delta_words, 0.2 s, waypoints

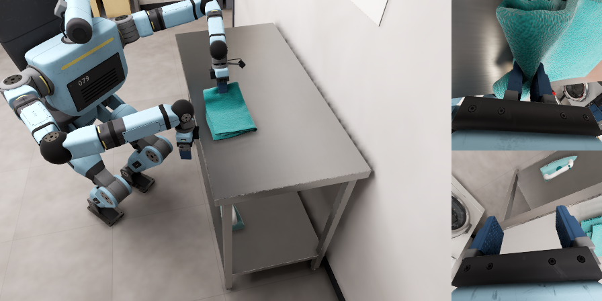R -152 902 856, 0 100 0, 5 0 100, 80. L -27 911 1215, 7 96 -25, 20 -26 -94, 15. Camera 1887, -1 73 68, 100 1 0

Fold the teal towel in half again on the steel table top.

R away 1 cw 1 L left 5 down 22 away 24 tipaway 4 tipleft 1 close 6
